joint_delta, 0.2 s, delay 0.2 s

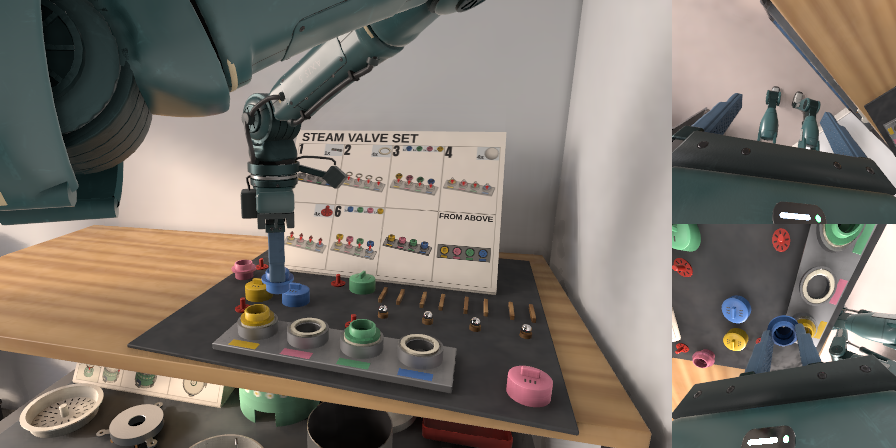R joints -17 113 -2 121 -79 61 -52, 342 -390 918, 0 1 -100, -99 13 0, 32. L joints 98 37 -79 111 -78 103 -105, 398 123 1057, 0 0 -100, 0 -100 0, 110. Torso joints 379. Base. Camera -245 -308 1141, 93 -27 -26, -28 -96 -1

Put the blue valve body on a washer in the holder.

R760575144526542415343492 L499500499501499499501500 T501 B500500500
